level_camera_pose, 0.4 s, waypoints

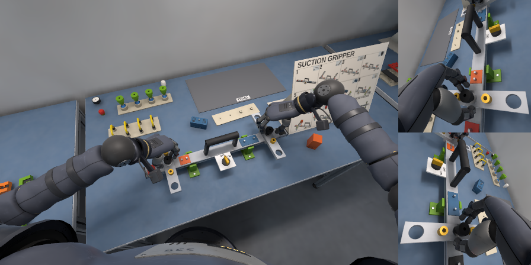R 264 583 391, 1 100 0, -98 1 18, 36, tips 15 21 124, 24 72 125, 6 73 125, -10 40 66, -21 39 59. L -108 583 269, -1 100 -1, -65 -1 -76, 37, tips 15 -21 124, 24 -73 125, 6 -72 125, -10 -41 66, -22 -40 59. Base. Head 6 57. Camera 689, 0 84 55, 100 0 0
R566646348501600500402501518036t500500500i500500500m500500500r500500500l500500500 L473646317499600499435499424037t500500500i500500500m500500500r500500500l500500500 B500500500 E500500

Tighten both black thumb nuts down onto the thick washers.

R566645348499600500426500433027t500507500i500492500m500493500 L473645318500600500522500402027t500493500i500507500m500508500
